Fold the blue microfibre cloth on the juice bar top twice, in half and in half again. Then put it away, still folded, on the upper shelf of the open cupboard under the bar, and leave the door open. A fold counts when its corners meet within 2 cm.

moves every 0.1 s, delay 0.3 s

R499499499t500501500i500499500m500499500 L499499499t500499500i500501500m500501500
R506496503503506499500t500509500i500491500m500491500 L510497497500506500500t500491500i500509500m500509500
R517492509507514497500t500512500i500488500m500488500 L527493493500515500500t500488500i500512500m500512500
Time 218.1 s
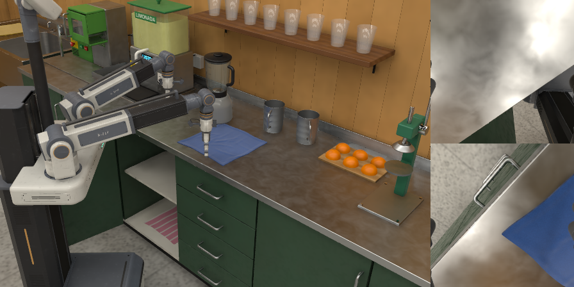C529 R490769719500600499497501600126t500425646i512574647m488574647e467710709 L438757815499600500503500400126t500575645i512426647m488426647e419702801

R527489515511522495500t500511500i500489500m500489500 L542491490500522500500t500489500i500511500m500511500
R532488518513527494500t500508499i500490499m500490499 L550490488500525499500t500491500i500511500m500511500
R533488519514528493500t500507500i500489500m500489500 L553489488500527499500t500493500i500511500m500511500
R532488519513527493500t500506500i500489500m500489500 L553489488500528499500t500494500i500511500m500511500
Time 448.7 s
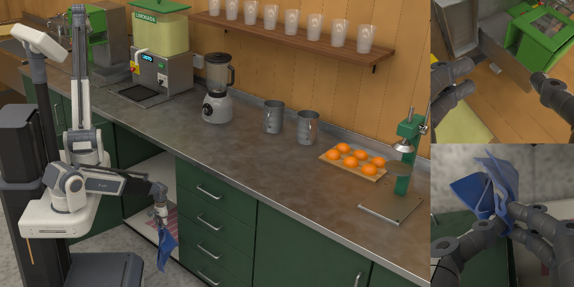C529 R429907747500600500434500575000t500496645i512512647m488511646e415832731 L315681908487557581443429541052t500536645i512466647m488466646e326663841

R500481499e500482500 L500480498e500481500
R500484500 L500484498
R500488500e500489500 L500487499e500488501
R500491499 L500490499
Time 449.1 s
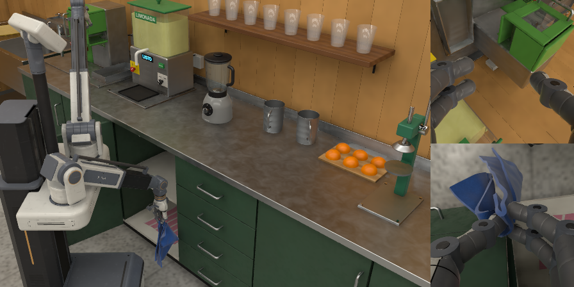C529 R429899747500600500434500575000t500496645i512512647m488511646e415825731 L315673908487557581443429541052t500536645i512466647m488466646e326656841

R500493499 L500492499
hold
hold
hold
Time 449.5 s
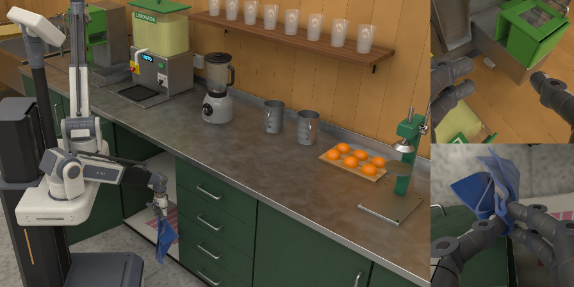C529 R429895747500600500434500575000t500496645i512512647m488511646e415820731 L315669908487557581443429541052t500536645i512466647m488466646e326651841

hold
hold
hold
hold
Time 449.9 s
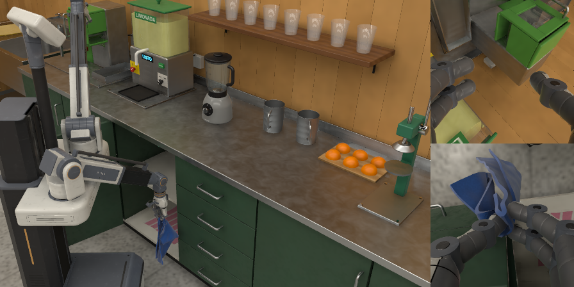C529 R429895747500600500434500575000t500496645i512512647m488511646e415819731 L316668909487557581443429541052t500536645i512466647m488466646e326651842

hold
hold
hold
hold
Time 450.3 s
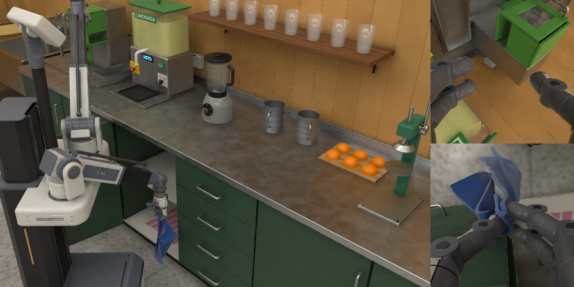C529 R429894747500600500434500575000t500496645i512512647m488511646e415819731 L316668909487557581443429541052t500536645i512466647m488466646e326651841

hold
hold
hold
hold
